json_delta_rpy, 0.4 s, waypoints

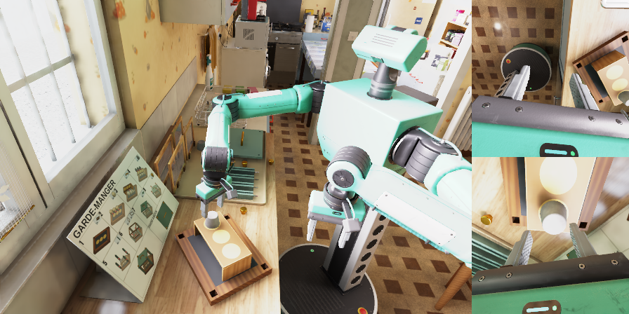R 642 -29 158, 3 -8 -100, 93 36 0, 59. L 484 304 298, 0 -1 -100, 77 -64 0, 63. Base. Camera 896 624 837, -37 -74 -56, -90 43 4

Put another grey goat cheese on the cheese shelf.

{"right": {"position": {"x": -41.9, "y": -140.5, "z": 5.6}, "rotation": {"roll": 0.1, "pitch": 0.4, "yaw": 9.1}, "grip": 0.60}, "left": {"position": {"x": -0.1, "y": -1.0, "z": 0.3}}, "base": {"forward": 0.0, "left": 0.1, "turn_left": 0.0}}
